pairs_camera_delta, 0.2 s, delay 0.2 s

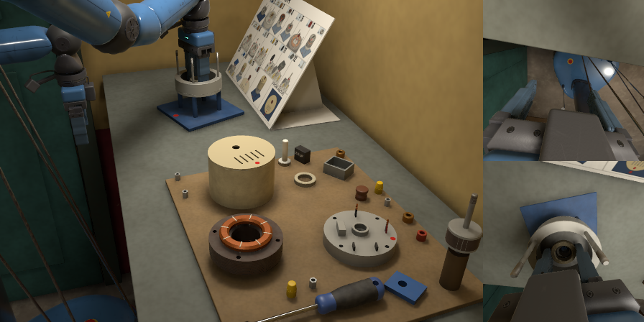R -112 -215 1254, 0 86 51, 60 41 -69, 43. L -389 -76 1189, 1 86 51, 27 49 -83, 94. Base. Camera 1406, -1 -86 -51

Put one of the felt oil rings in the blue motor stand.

R: position x=+0 y=+0 z=-2 grip=-8 | L: position x=+0 y=+0 z=+0 | base forward=+0 left=+0 turn_left=+0.0
